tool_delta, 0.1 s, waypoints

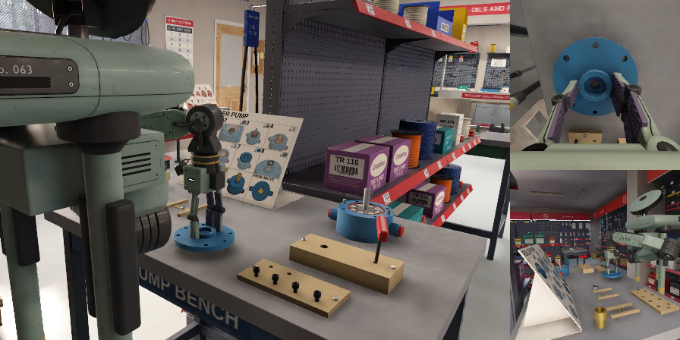R -104 349 858, 0 100 0, 58 0 82, 53. Base. Camera 399, 1 24 97, 100 -3 0

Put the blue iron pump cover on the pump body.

R498501490499500501490 B499500500
